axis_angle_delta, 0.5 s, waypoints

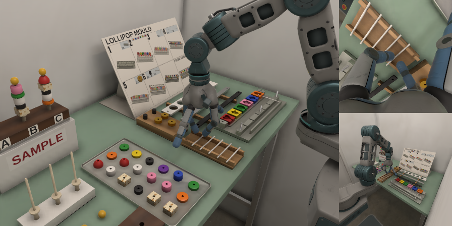R 525 78 907, -14 0 -99, 99 -1 -14, 14, tips 0 -16 157, 124 0 138, 0 16 157, -124 0 138. Base. Camera 143 758 1434, 51 -68 -52, -79 -62 4

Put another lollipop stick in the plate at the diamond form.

position: 0.1 1.1 -2.2; rotation: 0.24 0.06 0.97 1.4; gripper: 1.4; thumb: 0.0 0.0 0.0; index: -0.1 0.0 0.0; middle: 0.0 0.0 0.0; ring: 0.0 0.0 0.0
base: 0.0 0.0 0.0
